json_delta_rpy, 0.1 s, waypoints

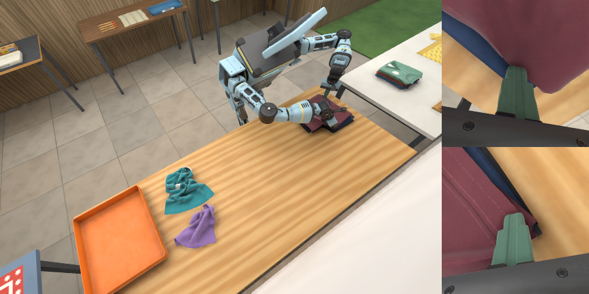R 610 158 853, 25 55 -80, 91 -41 1, 0. L 395 313 853, 0 0 -100, -84 -54 0, 0. Base. Camera 985 -817 1874, -52 24 -82, 52 85 -8

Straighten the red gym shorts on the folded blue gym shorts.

{"right": {"position": {"x": -0.1, "y": 0.7, "z": -1.8}, "rotation": {"roll": -0.3, "pitch": 0.7, "yaw": -0.4}}, "left": {"position": {"x": -0.7, "y": -1.3, "z": 7.0}, "rotation": {"roll": 0.0, "pitch": 0.0, "yaw": 4.5}, "grip": 0.08}, "base": {"forward": 0.3, "left": -0.1, "turn_left": 0.0}}
